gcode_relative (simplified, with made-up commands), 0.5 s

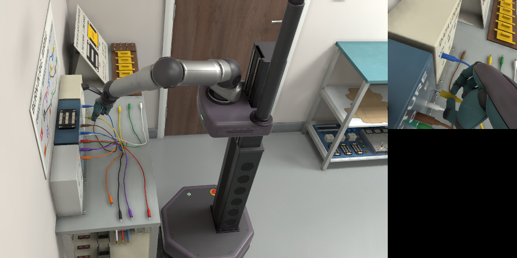R 586 -84 127, 39 22 -89, -5 -97 -26, 1, tips 18 34 107, 19 55 109, 6 45 63, -10 43 56, -22 41 51. Base. Camera 494 1208 1295, -20 -70 -68, -98 17 11

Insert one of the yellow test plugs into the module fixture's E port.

G91 G1 X8.1 Y0.0 Z-0.5 A0.3 B-0.6 C2.5 S0.0
